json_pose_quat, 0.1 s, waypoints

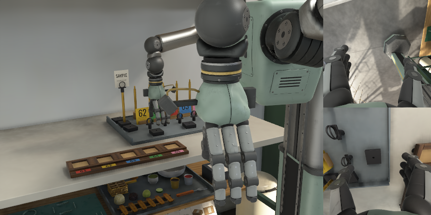R 318 -479 91, 0 1 -100, -27 96 1, 113, tips 0 -67 145, 23 65 147, 0 64 147, -23 65 147. L 332 450 284, 0 0 -100, 0 -100 0, 126, tips 0 76 145, 23 -74 147, 0 -74 147, -23 -74 147. Base. Camera 489 926 527, -13 -95 -27, -99 14 -3
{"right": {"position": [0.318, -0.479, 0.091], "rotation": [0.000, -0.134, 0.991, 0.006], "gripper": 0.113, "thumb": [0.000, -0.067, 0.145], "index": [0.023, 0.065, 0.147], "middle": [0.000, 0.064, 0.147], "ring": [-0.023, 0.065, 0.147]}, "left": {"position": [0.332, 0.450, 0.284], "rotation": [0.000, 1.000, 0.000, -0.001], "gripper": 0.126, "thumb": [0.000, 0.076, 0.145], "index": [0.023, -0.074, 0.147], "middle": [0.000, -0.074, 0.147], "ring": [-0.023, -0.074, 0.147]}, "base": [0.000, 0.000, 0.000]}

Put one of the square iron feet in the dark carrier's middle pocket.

{"right": {"position": [0.318, -0.478, 0.092], "rotation": [-0.001, -0.138, 0.990, 0.000], "gripper": 0.092, "thumb": [0.000, -0.058, 0.145], "index": [0.023, 0.051, 0.147], "middle": [0.000, 0.050, 0.147], "ring": [-0.023, 0.051, 0.147]}, "left": {"position": [0.332, 0.449, 0.284], "rotation": [0.001, 1.000, 0.000, -0.001]}}
